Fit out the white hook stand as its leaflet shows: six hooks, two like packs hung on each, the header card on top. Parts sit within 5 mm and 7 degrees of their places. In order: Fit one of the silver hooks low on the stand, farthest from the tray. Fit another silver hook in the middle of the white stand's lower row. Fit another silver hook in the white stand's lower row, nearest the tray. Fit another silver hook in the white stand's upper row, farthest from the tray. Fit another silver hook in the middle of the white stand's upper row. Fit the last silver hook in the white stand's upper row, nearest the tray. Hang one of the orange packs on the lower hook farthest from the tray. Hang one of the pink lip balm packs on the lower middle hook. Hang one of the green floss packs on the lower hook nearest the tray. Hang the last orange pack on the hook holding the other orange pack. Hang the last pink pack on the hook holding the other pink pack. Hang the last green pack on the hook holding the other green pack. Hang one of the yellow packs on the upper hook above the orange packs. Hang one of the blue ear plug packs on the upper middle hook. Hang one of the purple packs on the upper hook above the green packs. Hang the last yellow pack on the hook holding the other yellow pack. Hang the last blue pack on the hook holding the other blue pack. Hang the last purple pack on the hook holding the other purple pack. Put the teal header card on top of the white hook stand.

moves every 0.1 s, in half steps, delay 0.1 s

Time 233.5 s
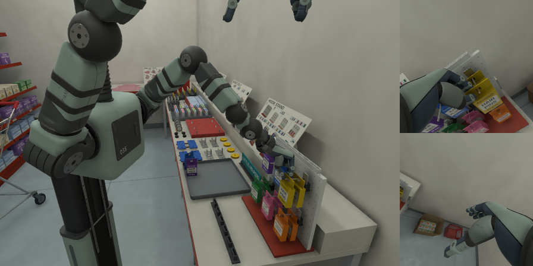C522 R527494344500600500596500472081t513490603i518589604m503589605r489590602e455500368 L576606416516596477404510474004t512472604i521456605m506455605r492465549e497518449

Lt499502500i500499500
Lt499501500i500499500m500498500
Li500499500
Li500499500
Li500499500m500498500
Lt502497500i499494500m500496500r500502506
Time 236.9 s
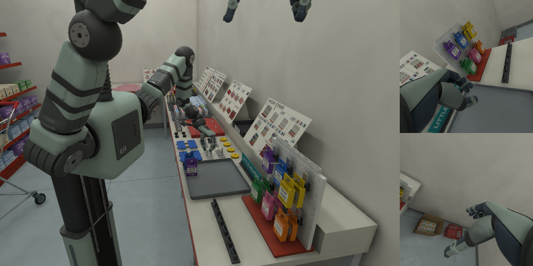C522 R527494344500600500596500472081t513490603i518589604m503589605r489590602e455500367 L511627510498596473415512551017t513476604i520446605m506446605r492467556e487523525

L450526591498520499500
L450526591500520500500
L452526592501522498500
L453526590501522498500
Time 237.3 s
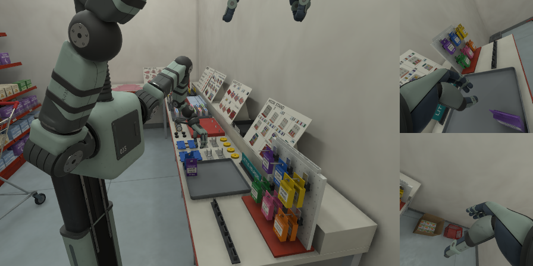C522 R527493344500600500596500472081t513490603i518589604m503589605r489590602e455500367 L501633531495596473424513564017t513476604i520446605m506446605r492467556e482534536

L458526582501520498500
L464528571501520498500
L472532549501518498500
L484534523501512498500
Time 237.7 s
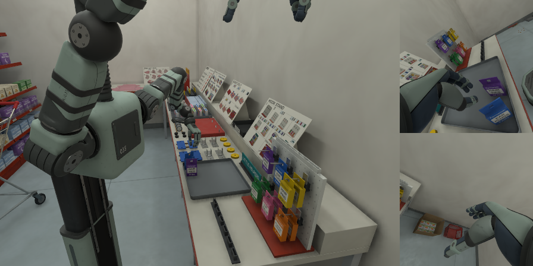C522 R527494344500600500596500472081t513490603i518589604m503589605r489590602e455500367 L493639546492596474435514574017t513476604i520446605m506446605r492467556e475548544

L494520506503506499500
L498506499502502501500
hold
L498498499
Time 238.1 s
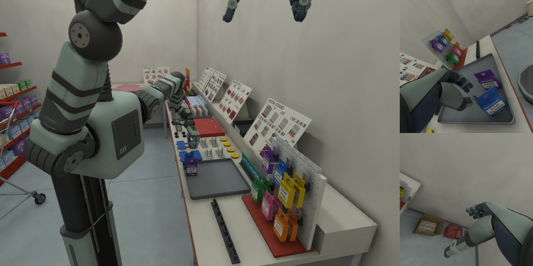C522 R527494344500600500596500472081t513490603i518589604m503589605r489590602e455500367 L492642547491596475437514576017t513476604i520446605m506446605r492467556e474550545

hold
L497502501
L498518499500502500500
L501536498
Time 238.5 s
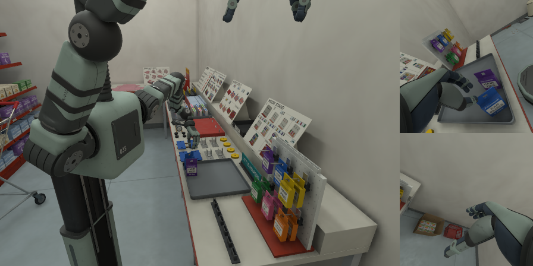C522 R527494344500600500596500472081t513490603i518589604m503589605r489590602e455500367 L493644547491596475437514576017t513476604i520446605m506446605r492467556e473552546

L500540500501502498500
L498536499
L497520498
hold
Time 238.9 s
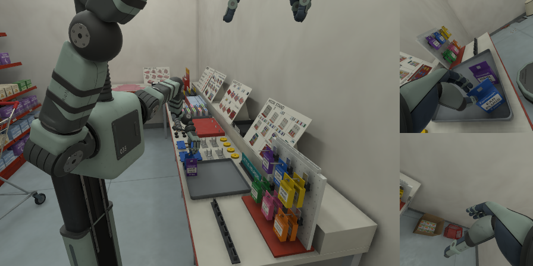C522 R527494344500600500596500472081t513490603i518589604m503589605r489590602e455500367 L493651547491596475438514577017t513476604i520446605m506446605r492467556e472558547

hold
hold
hold
hold
L498498496
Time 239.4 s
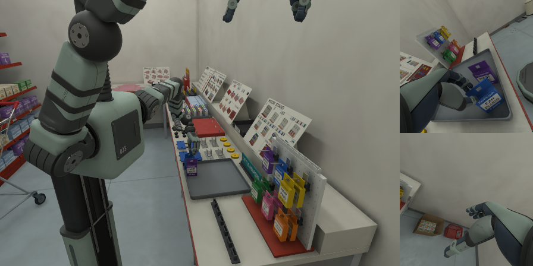C522 R527494344500600500596500472081t513490603i518589604m503589605r489590602e455500367 L493651547491597475438514577017t513476604i520446605m506446605r492467556e472557547

hold
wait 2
Lt500497500i500503500m500504500
Lt500495500i500505500m500506500
hold
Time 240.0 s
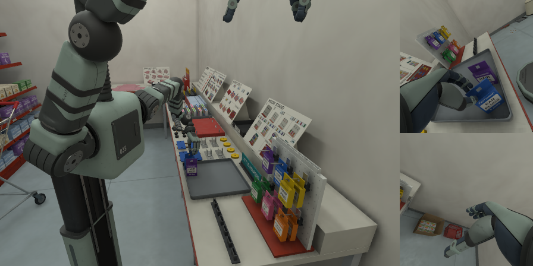C522 R527494344500600500596500472081t513490603i518589604m503589605r489590602e455500367 L493651547491597476438514577014t513474604i520447605m506448606r492467556e472557547

Lt500496500i500505500m499506500
Lt500496500i500505500m499506500
Lt500496500i500505500m500506500
Lt500496500i500505500
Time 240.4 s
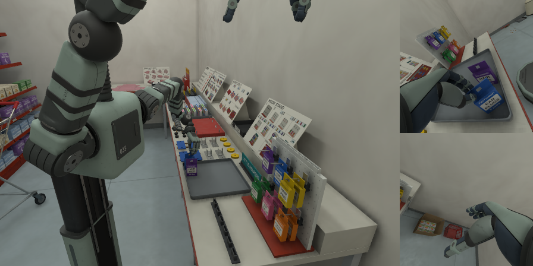C522 R527494344500600500596500472081t513490603i518589604m503589605r489590602e455500367 L493651547491597475438514577002t513469604i520453605m505455606r492467556e472557547

Lt500499500i500502500m500501499
Lt500494498i499502499m499503498r500500499
Lt501489495i499504497m499506496r500500497
Lt501486494i499505497m499507496
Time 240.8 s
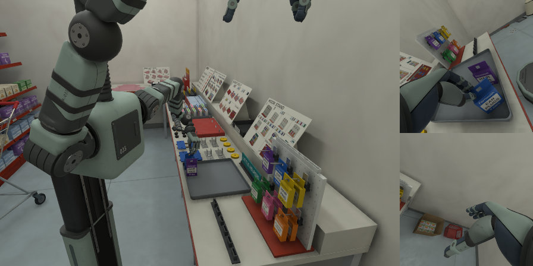C522 R527494344500600500596500472081t513490603i518589604m503589605r489590602e455500367 L493651547491597475438514577000t513468604i520456605m505457606r492467555e472557547

Lt501488495r500500497
Li498506498m500507497r500500498
Lr500500498
Lr500500498
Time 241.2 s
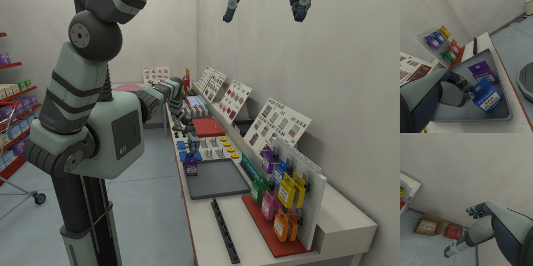C522 R527494344500600500596500472081t513490603i518589604m503589605r489590602e455500367 L493651547491597475438514577000t513466604i520456605m505457605r492466552e472557547

L498498499
Lr500500498
L498486499t500490497i499505498m499505497r500500498
L497464498t500492497i500504498r500499498
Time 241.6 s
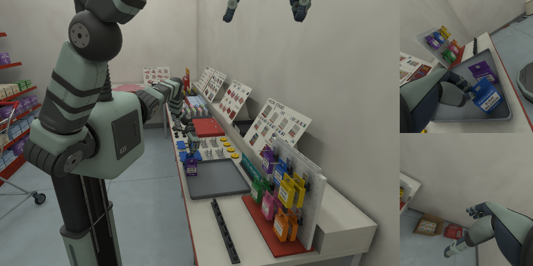C522 R527494344500600500596500472081t513490603i518589604m503589605r489590602e455500367 L493651547491597475438514577000t513467604i519456605m506458605r492466549e472557547

L497438498t500493498i500503499m499504498
L498416499t500493498
L499404497t500494498i499502499m500503498r500499499e506432481
L500396496e496424479
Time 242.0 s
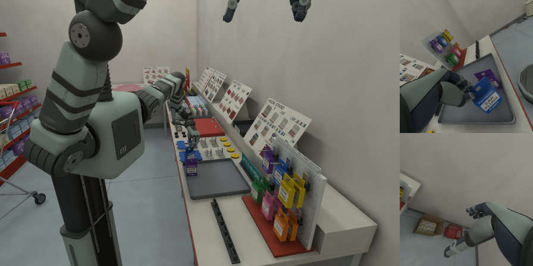C522 R527494344500600500596500472081t513490603i518589604m503589605r489590602e455500367 L493637547491597476438513577000t513467604i520456605m505458605r492465548e475544543

L511410476499492502500t500495498m500503499r500499500e493418473
L531434446499480502500e511418458
L547456423499472502500r500500501e525426448
L552466414499468502500i500502500e538438439
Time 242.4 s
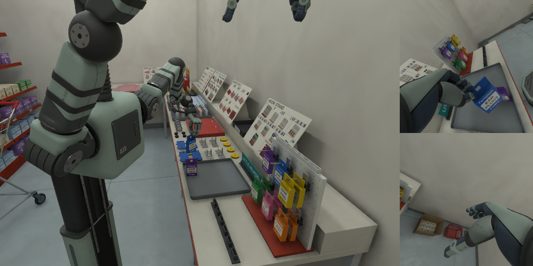C522 R527493344500600500596500472081t513490603i518589604m503589605r489590602e455500367 L498620539493597475430513571000t513468604i519455605m505457605r492464548e477527534

L555470412500468500500r500500501e537446436
L554472414500468500500
L552472414499468502500
L552472414499468502500
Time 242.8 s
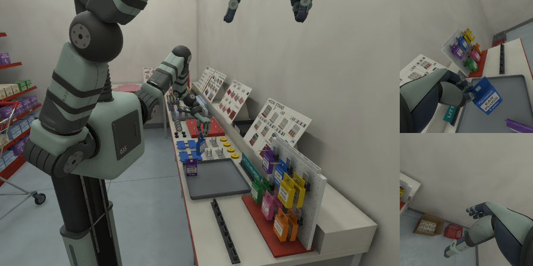C522 R528494344500600500596500472081t513490603i518589604m503589605r489590602e455500367 L511614521498596474415513552000t513468604i520455606m505458606r492464549e484515520

L552474414500468500500
L554474411500468500500
L556476415499468502500
L559480421499470502500
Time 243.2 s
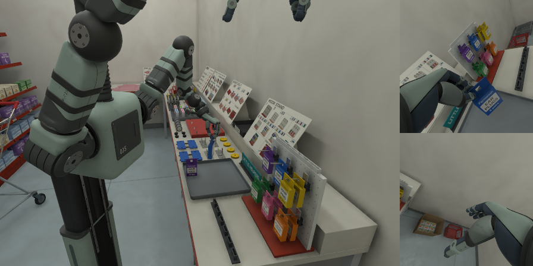C522 R527493344500600500596500472081t513490603i518589604m503589605r489590602e455500367 L523609502504596474405512530000t513468604i520455606m505458606r492464549e487507503

L559486425500474500500
L553490427500478500500
L547492426500480500500
L539494423500482500500
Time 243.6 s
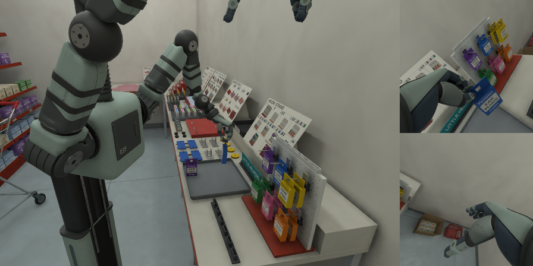C522 R527494344500600500596500472081t513490603i518589604m503589605r489590602e455500367 L536606486508596475401511512000t513468604i520455606m505458606r492464549e491504482

L536496421500482500500
L537496424500480500500
L541496424500480500500e476512389
L544496424500480500500e470506420
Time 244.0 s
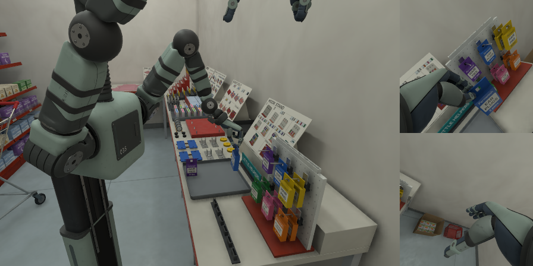C522 R527494344500600500596500472081t513490603i518589604m503589605r489590602e455500367 L545606470511596476401511498000t513468604i520455606m505458606r492464549e489506457

L546494427500480500500e470500448
L547494430500480500500e480502466
L546494432500482500500t500496499e491504476
L546494432500482500500e501508482
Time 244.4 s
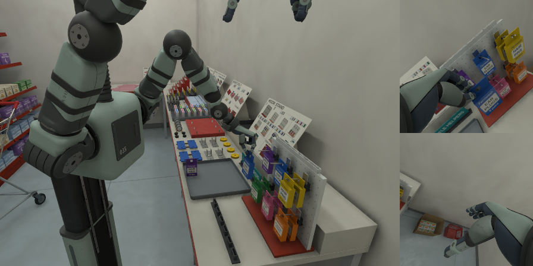C522 R527494344500600500596500472081t513490603i518589604m503589605r489590602e455500368 L556605453514596477402511485000t513468604i520455606m505458606r492464549e484506449

L539496440500484500500e509510489
L530496452501486498500e511510497
L519496472e511508502
L506496490498496499500
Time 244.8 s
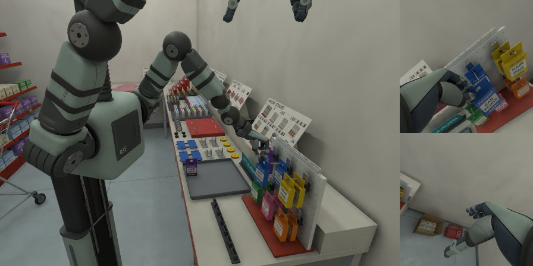C522 R527494344500600500596500472081t513490603i518589604m503589605r489590602e455500368 L564604441517596479404511474000t513468604i520455605m505458605r492464549e485508448

hold
L496498502500500500500
hold
L499500502
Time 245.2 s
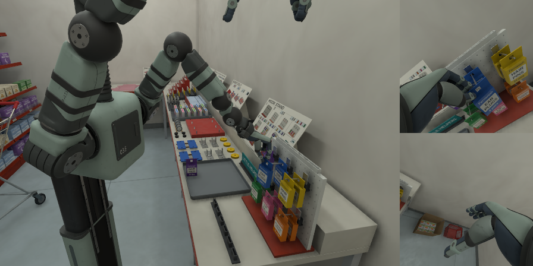C522 R527493344500600500596500472081t513490603i518589604m503589605r489590602e455500368 L564604441517596479404511473000t513468604i520455605m505458605r492464549e485508448

L501500503501504498500
L502500504500510496500e516500521
L502500504499516495500e523498541
L504500505497520494500
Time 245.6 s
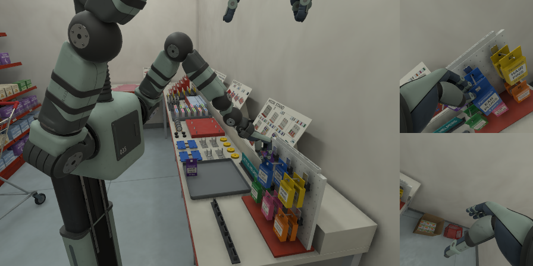C522 R527494343500600500596500472081t513490603i518589604m503589605r489590602e455500367 L565604441517596478403513478000t513468604i520455605m505458605r492464549e488507452

L507500504497520494500
L510500503496518495500
L512500503498514496500
L519500504
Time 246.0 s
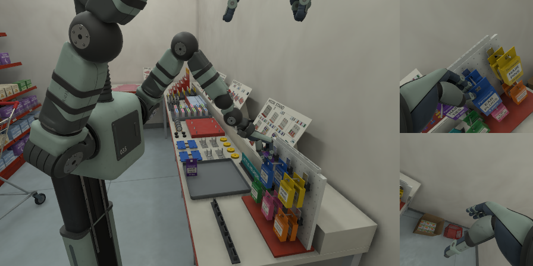C522 R527493344500600500596500472081t513490603i518589604m503589605r489590602e455501367 L567605441518595474402516491000t513468604i520455605m505458605r492464549e492508459

L519504504
L515506502
L508506502
L503502502
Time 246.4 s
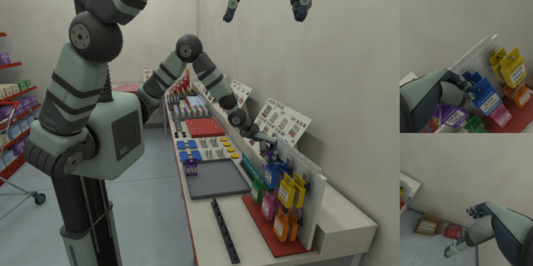C522 R527494344500600500596500472081t513490603i518589604m503589605r489590602e455501367 L571606442518595474402516493000t513468604i520455605m505458605r492464549e495510460

hold
hold
hold
hold
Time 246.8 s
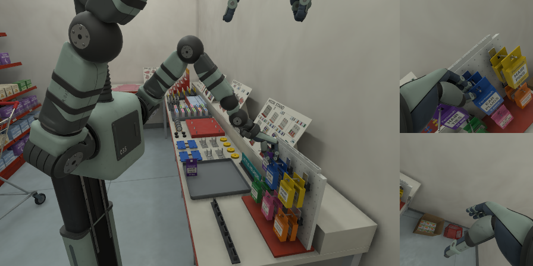C522 R527493344500600500596500472081t513490603i518589604m503589605r489590602e455500367 L571606442518595474402516493000t513468604i520455605m505458606r492464549e495510460

hold
hold
hold
Lt500501499i500499500m500499500
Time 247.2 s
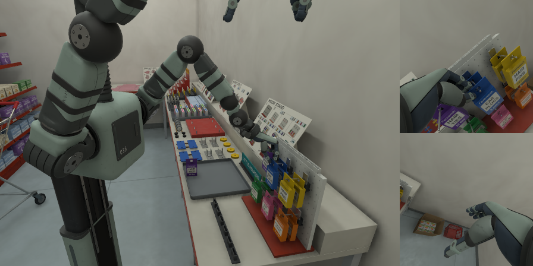C522 R527494344500600500596500472081t513490603i518589604m503589605r489590602e455501367 L572606442518595474402516493000t513468604i520455605m505458606r492464549e495510460

hold
Li500499500m501499500
Lt500503500i500499500m501499500
L497500501t500505501i500499500m500499500
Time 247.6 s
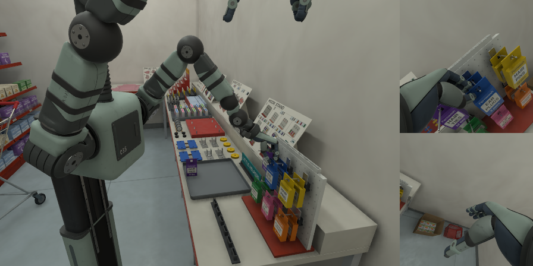C522 R527494344500600500596500472081t513490603i518589604m503589605r489590602e455501367 L571606442518595474402516493002t513469603i520454605m506456606r492464549e495510460

Lt499505501i500499500m500498500
Lt498504501i500499500
Li500499500
Li500499500m500498500
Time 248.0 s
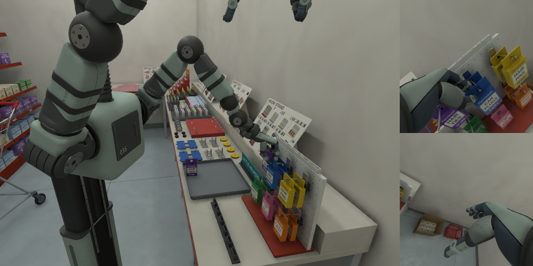C522 R527494344500600500596500472081t513490603i518589604m503589605r489590602e455501367 L571606442518595474402516493009t511475605i520453605m506454606r492464549e495510460

Li500499500
Lt500501500i500499500
Li500499500m500498500
L497496501t501497500i500497500m499496500r500502506
L497488501t501500500i500494500m499493500
L497480501r500501505
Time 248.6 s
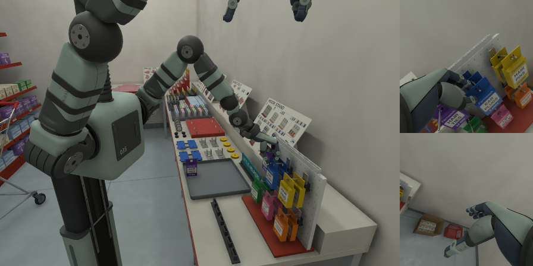C522 R527494344500600500596500472081t513490603i518589604m503589605r489590602e455501367 L571605442518595474402516493013t512474605i520449605m505449606r492466553e494509460

L497470501
L490460501r500500501
L463462500
L433470501
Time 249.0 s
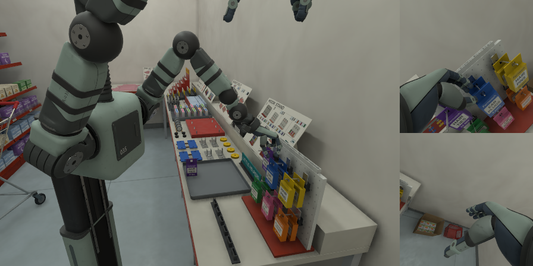C522 R527494344500600500596500472081t513490603i518589604m503589605r489590602e455500367 L569598442518595474402516493017t512475605i520446605m505446606r492466555e489505461

L412484516500506500500
L405500537500512500500
L415518560500520500500
L432530570500530500500
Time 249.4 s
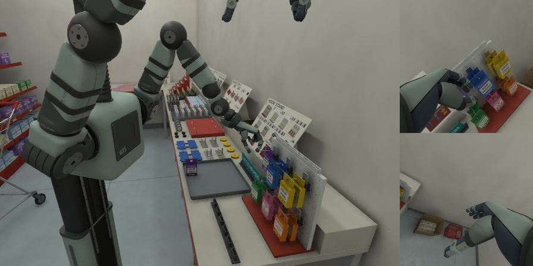C522 R526493343500600500596500472081t513490603i518589604m503589605r489590602e455501367 L550598449516595473401517501017t512476605i520446605m505446606r492466555e481498469

L447538573500536500500
L453540574500538500500
L453538574502540501500
L449538572502540501500e505542607
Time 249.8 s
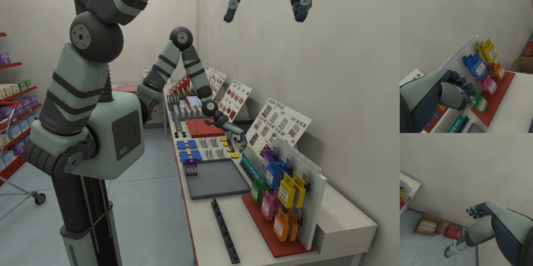C522 R528494344500600500596500472081t513490603i518589604m503589605r489590602e455501367 L539607465507595470405516527017t512476605i520446605m505446606r492466555e485504500

L448538570501540498500e518538561
L448538570503540499500e522536538
L452536572503538499500e513536542
L453538574503538499500
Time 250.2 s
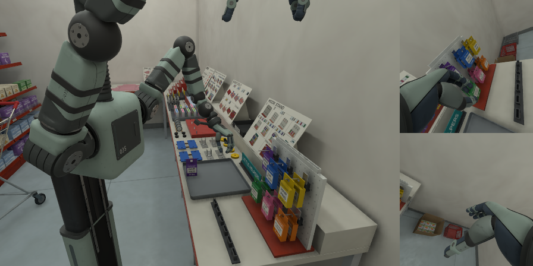C522 R527494344500600500596500472081t513490603i518589604m503589605r489590602e455500367 L528615481499595470417516553017t512476605i520446605m505446606r492466555e487512512

L451538578503538499500
L449536577501538498500
L447536576500538500500
L448536574502538501500
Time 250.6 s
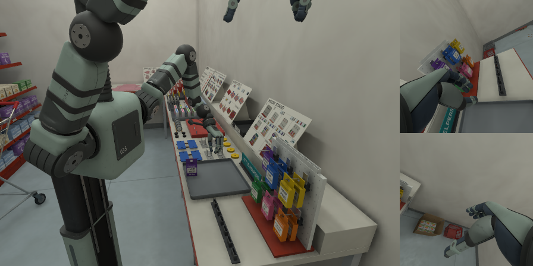C522 R527493344500600500596500472081t513490603i518589604m503589605r489590602e455500367 L517624498491596472435516575017t512476605i520446605m505446606r492466555e488521522

L449536572503538499500
L448536574503538499500
L447534576503538499500
L448534574501536498500
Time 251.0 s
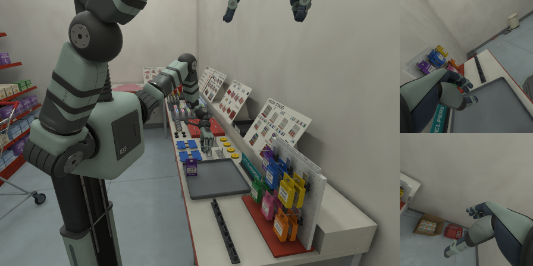C522 R527494344500600500596500472081t513490603i518589604m503589605r489590602e455500367 L506632514484596478459514590017t512476605i520446605m505446606r492466555e489530529

L451536569501534498500
L460536558503532499500
L475534536502526501500
L488530514502518501500
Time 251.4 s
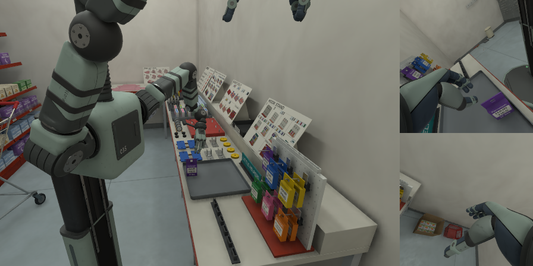C522 R527493344500600500596500472081t513490603i518589604m503589605r489590602e455500367 L498640527480596482481514597017t512476605i520446605m505446606r492466555e489540534

L495518501
L497506498501502498500
hold
L496498500500500500500
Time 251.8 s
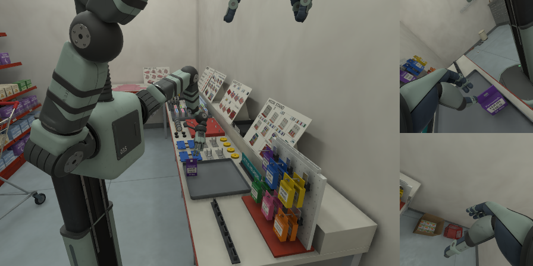C522 R527494344500600500596500472081t513490603i518589604m503589605r489590602e455500367 L498642527480597483485514598017t512476605i520446605m505446606r492466555e490542534

hold
L498498499
hold
hold
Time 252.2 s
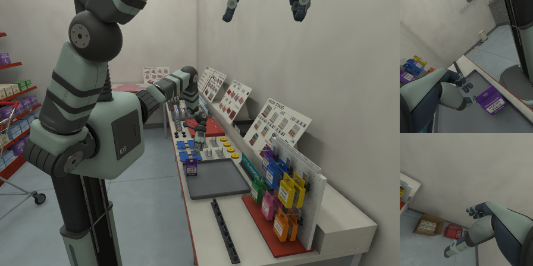C522 R527494344500600500596500472081t513490603i518589604m503589605r489590602e455500367 L498642527479596483485514598017t512476605i520446605m505446606r492466555e490542534

L499496497
L498496496
L498498496
hold
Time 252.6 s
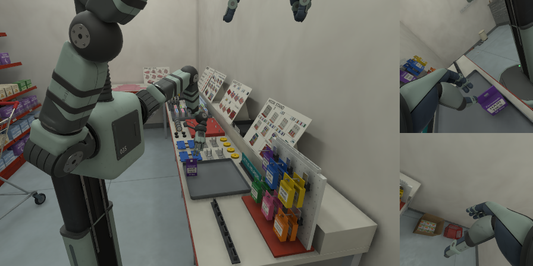C522 R527494344500600500596500472081t513490603i518589604m503589605r489590602e455500367 L498642527480596483485514598017t512476605i520446605m505446606r492466555e490542534

hold
L495518497
L494538494
L496542495
L498536499
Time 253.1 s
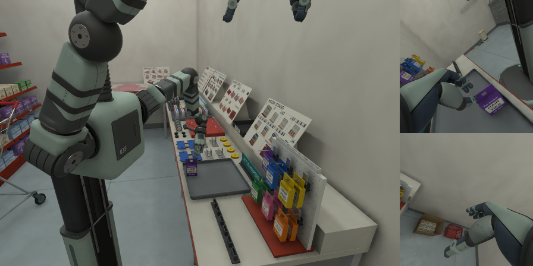C522 R527494344500600500596500472081t513490603i518589604m503589605r489590602e455500367 L498647526479596483485514598017t512476605i520446605m505446606r492466555e490547536

L498520499
hold
hold
hold
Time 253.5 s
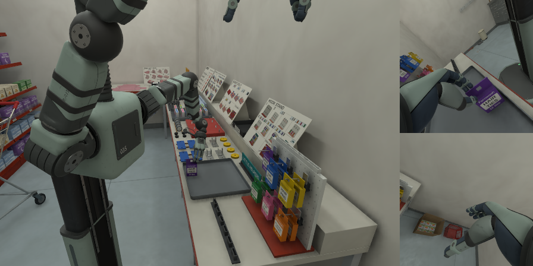C522 R527494344500600500596500472081t513490603i518589604m503589605r489590602e455500367 L498651527479596483485514598017t512476605i520446605m505446606r492466555e490549536

Lt501497500i500502500m500503500
Lt501494500i500505500m500506500
Li500505500
Lt500495500i500506500m500506500
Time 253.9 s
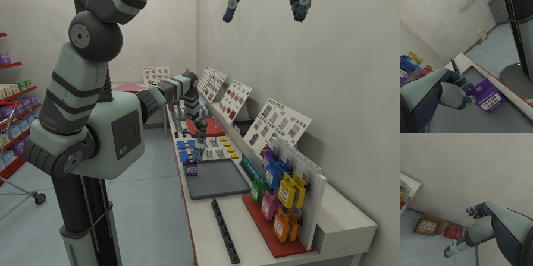C522 R527494344500600500596500472081t513490603i518589604m503589605r489590602e455500367 L498651526479596483485514598010t513472605i520449606m505450606r492466555e490549536

Lt500495500i500506500m500506500
Lt500495500i500506500m500506500
Lt500495500i500505500
Lt500496498i499502499m500502498
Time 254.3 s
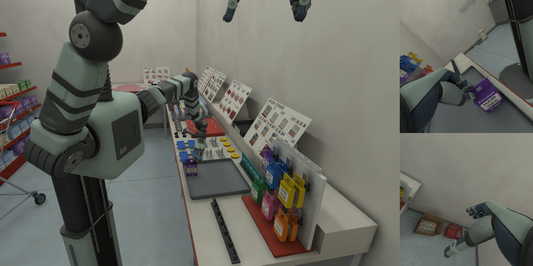C522 R527494344500600500596500472081t513490603i518589604m503589605r489590602e455500367 L498651526480596483485514598000t513468605i520455606m505455606r492466555e490549536

Lt501491496i499504498m500504497r500500498
Lt501486494i498506497m499507496
Lr500500497
L497494498
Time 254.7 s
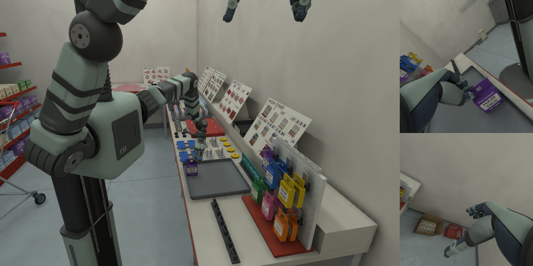C522 R527494344500600500596500472081t513490603i518589604m503589605r489590602e455500367 L498651526479596483485514598000t513466604i520456605m505456605r492466554e490549536

L497476498t501490497i499505498m500505498r500500498
L498454499t501491497m501504498r500500498
L499430497t501492497i499504498r500500498
L498412496t501493497m500504498r500500498
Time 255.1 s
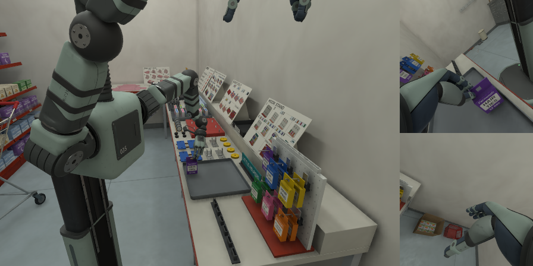C522 R527494344500600500596500472081t513490603i518589604m503589605r489590602e455500367 L498645527480596483485514598000t513466604i520456605m505456606r492466551e490542534

L498402496t501493498i499503499r500499498
L501400494500496500500m499503498e476426477
L520418477500480500500t500494498
L540442458499460502500r500499500
